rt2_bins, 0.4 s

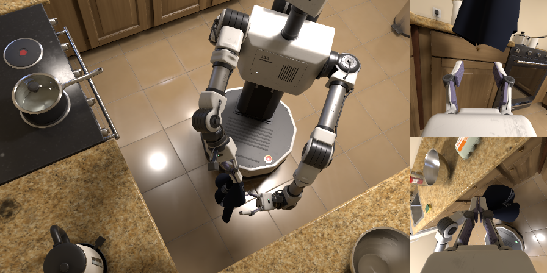R 679 -44 1165, 37 62 -69, 28 -78 -56, 1. L 643 27 798, 44 -85 29, -90 -41 15, 59. Camera 1111 -108 2317, -42 -6 -91, -29 95 8

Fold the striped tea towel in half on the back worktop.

0 134 124 127 139 150 91 255 138 105 130 124 123 140 142
